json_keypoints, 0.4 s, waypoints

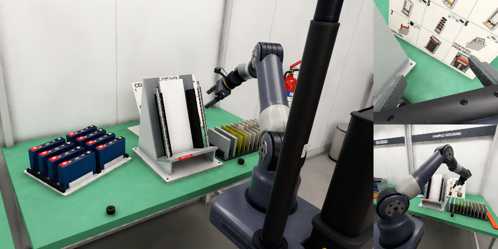R 697 -272 222, 62 31 -72, 69 -65 31, 110. Base. Camera -383 725 704, 71 -58 -40, -60 -80 8
{"arm": {"points": [622.7, -308.8, 308.1, 652.4, -229.4, 201.2, 741.9, -314.4, 241.9]}, "base": [0.0, 0.0, 0.000]}

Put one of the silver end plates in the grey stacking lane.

{"arm": {"points": [593.9, -291.0, 320.0, 625.0, -226.5, 209.6, 686.3, -313.1, 228.9]}, "base": [0.1, 0.0, -0.001]}
